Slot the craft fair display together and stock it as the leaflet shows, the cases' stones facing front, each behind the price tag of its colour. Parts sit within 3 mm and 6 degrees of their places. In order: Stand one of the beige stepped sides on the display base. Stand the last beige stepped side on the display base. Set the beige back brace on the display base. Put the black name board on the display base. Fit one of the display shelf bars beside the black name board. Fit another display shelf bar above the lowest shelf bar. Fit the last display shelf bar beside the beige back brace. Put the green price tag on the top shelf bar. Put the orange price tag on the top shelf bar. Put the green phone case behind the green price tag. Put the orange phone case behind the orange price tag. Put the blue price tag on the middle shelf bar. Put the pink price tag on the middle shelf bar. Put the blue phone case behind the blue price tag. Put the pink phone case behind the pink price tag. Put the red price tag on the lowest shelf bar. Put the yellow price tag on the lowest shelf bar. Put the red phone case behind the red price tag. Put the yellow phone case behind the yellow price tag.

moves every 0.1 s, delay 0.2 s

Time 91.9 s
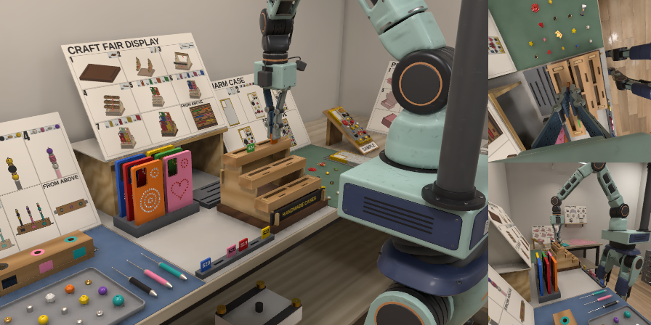C520 R520596570501600501574499432003e539470504

R500504500
hold
hold
R500501500500500500514
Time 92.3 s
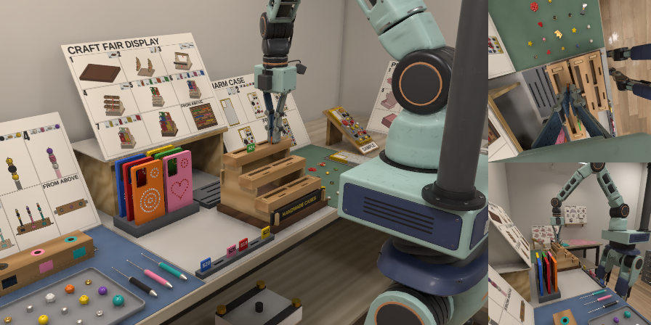C520 R520597570501600501574500432003e538471504

R500501500500500500508
hold
hold
R500493500
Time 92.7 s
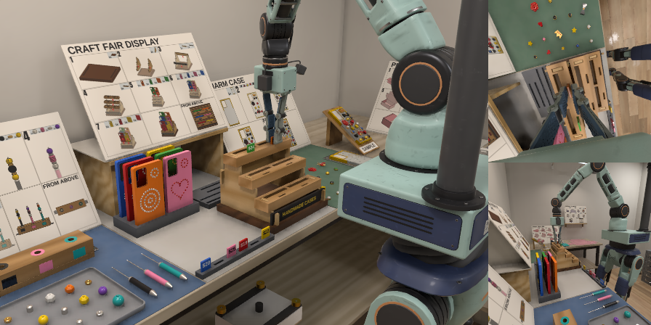C520 R520597570502600501574500432014e538471504

R500480500
R494474498
R484479495
R473487492
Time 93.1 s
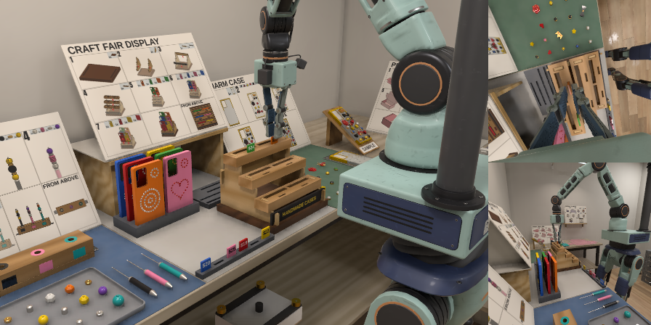C520 R520592570501600501574500432014e539469503

R466492490
R462495487
R459498486
R456500486500500500505
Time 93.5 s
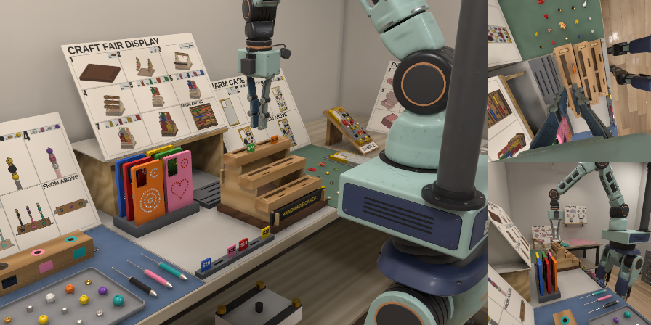C520 R505586565502600501574500432014e536469498

R453501486
R453502485500500501500
R454502485500500501497
R454503486
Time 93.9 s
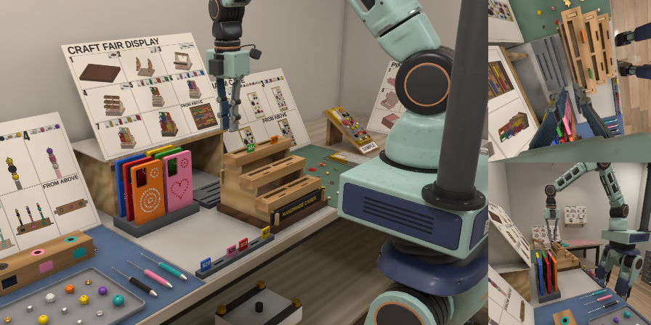C520 R488586560502600501574500432019e530472496

R455504486
R457504486500500501500
R460504487
R464506489
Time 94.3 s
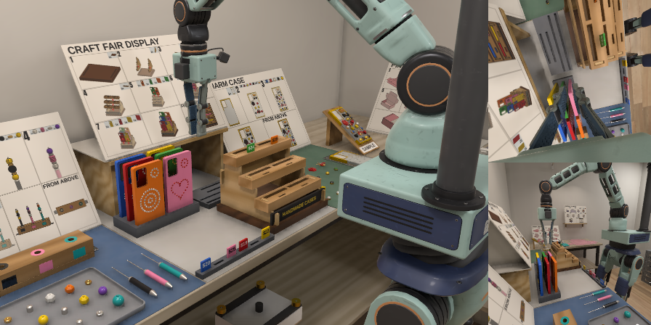C520 R468588554502600501574500432016e521479494

R470507491
R480508494
R491510497
R498509499
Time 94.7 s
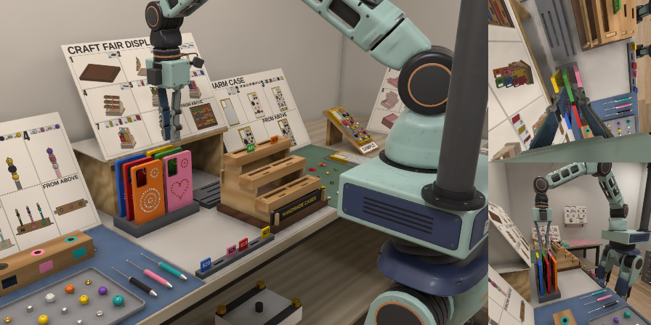C520 R453591549501600502574500432016e512488493

R500506500
R500503500
hold
hold
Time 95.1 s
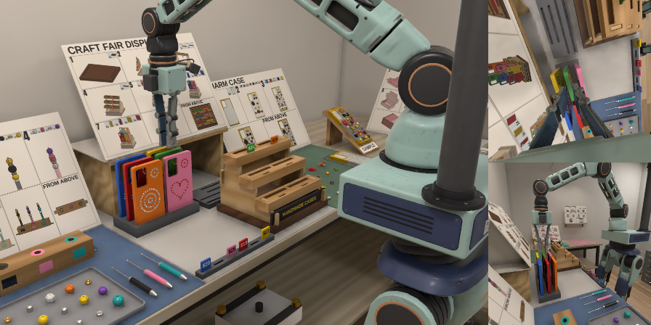C520 R452593549501600502574501432016e512489493

hold
R501504500
R501508500
R500510500
R499510501
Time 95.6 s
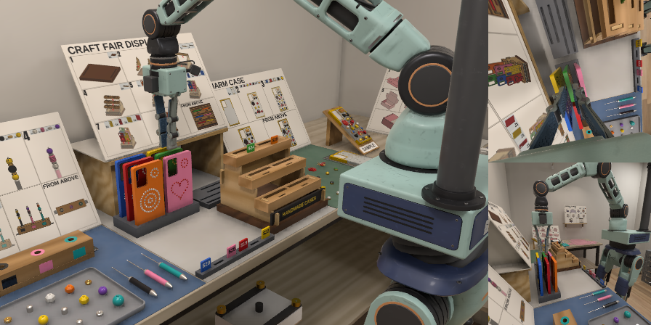C520 R453595549501600502574501432016e512489493

R500510501
R500510500
R500508499
R500505500
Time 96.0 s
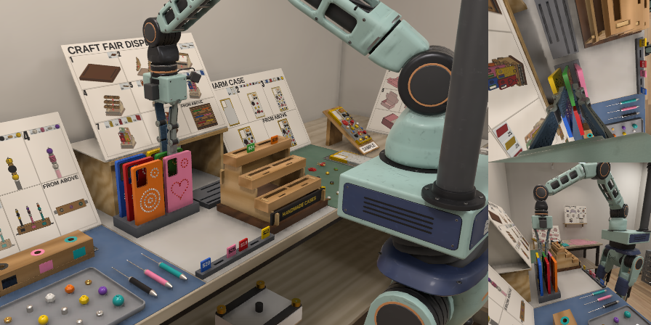C520 R453600549501600502574501432016e510491494

hold
hold
R500500500500500500484
hold
hold
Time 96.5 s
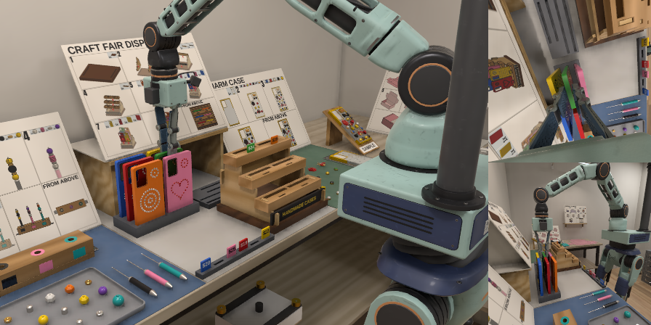C520 R453601549501600502574501432016e510492494

hold
hold
hold
R500498500
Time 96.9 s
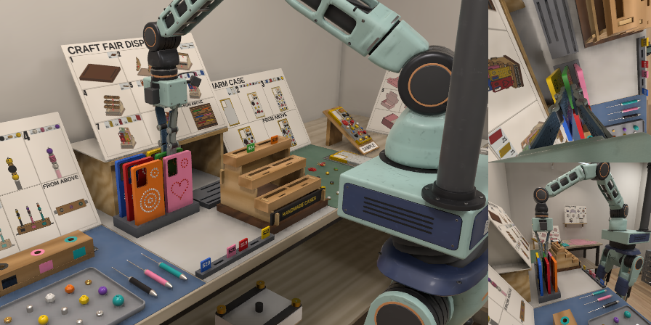C520 R453601549501600501574500433009e510492494

R500491500
R499483501
R499475501
R501471502
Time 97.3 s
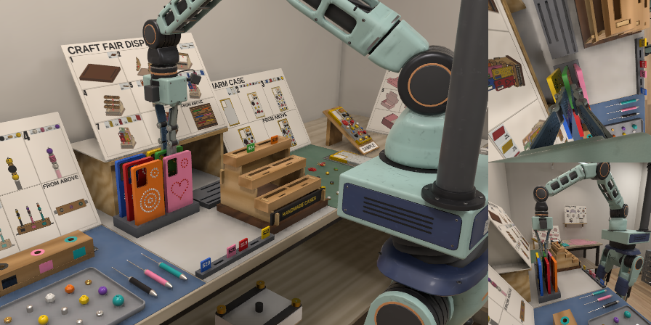C520 R453598549501600501574500433009e510491494

R508470508
R515471516
R522472523
R527472525
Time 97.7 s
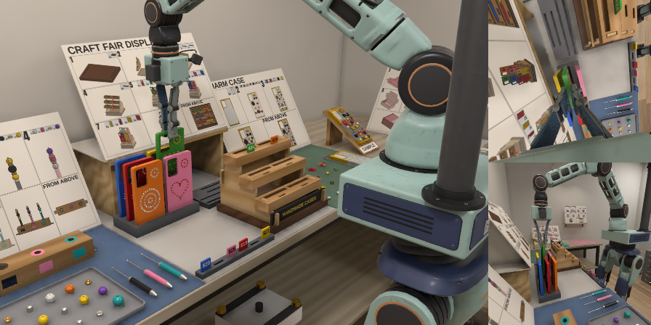C520 R455586552501600502574501433009e514486493

R530473523499500499500
R533473520
R536474513499500498500
R538474504
